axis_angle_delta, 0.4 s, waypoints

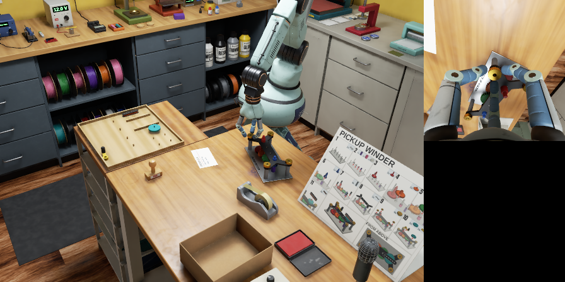R -17 -478 889, 0 0 -100, 78 63 0, 30, tips 0 -23 146, 20 11 146, -20 11 146. Base. Camera 533 -1814 1824, -40 73 -56, 88 48 1

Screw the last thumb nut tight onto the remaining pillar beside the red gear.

position: 0.1 0.0 -0.4; rotation: -0.31 0.37 0.87 0.2; gripper: 3.0; thumb: 0.0 0.0 0.0; index: 0.0 0.0 0.0; middle: 0.0 0.0 0.0
base: 0.0 0.0 0.0
